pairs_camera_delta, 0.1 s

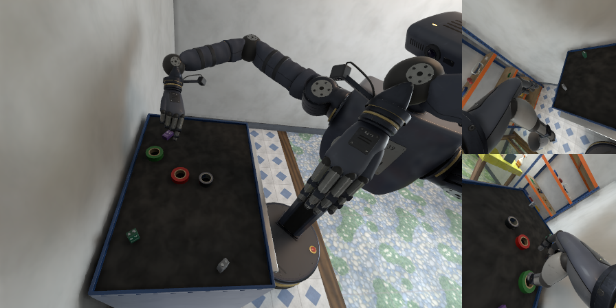R -201 -78 729, -30 81 51, 35 59 -73, 37, tips 15 11 124, 15 83 125, 6 44 74, -9 40 66, -21 39 60. L 175 55 417, -17 66 73, 65 -48 58, 96, tips 15 12 123, 21 -106 124, 4 -106 125, -13 -107 122, -28 -104 102. Camera 632, 17 -66 -73

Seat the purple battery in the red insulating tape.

R: position x=-11 y=-24 z=+19 rotation rx=+0.9 ry=-14.1 rz=-4.8 grip=-1 thumb thumb_x=+0 thumb_y=+1 thumb_z=+0 index index_x=+0 index_y=+0 index_z=+0 middle middle_x=+0 middle_y=+0 middle_z=+0 ring ring_x=+0 ring_y=+0 ring_z=+0 little little_x=+0 little_y=+0 little_z=+1 | L: position x=+0 y=+0 z=+0
